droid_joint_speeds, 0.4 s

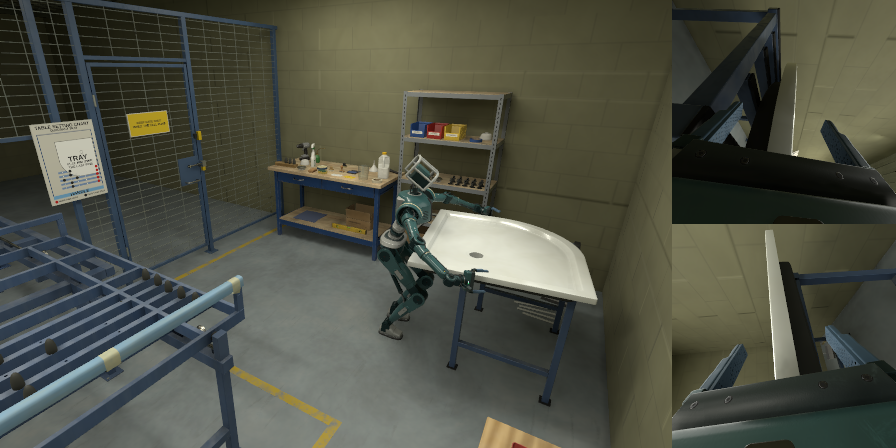R joints 63 66 -87 37 16 62 -31, 586 -561 39, 85 51 -10, 0 -20 -98, 110. L joints 65 65 -88 38 16 61 -32, 596 549 41, 85 -52 -10, -1 -20 98, 110. Torso joints 293. Base. Camera 604 -2628 1141, -38 85 -37, 91 42 0

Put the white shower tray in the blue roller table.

[0.06, -0.15, 0.01, -0.06, -0.06, -0.10, 0.03, 0.00, 0.06, -0.16, 0.01, -0.07, -0.06, -0.09, 0.04, 0.00, 0.000, 0.000, 0.000, 0.000]
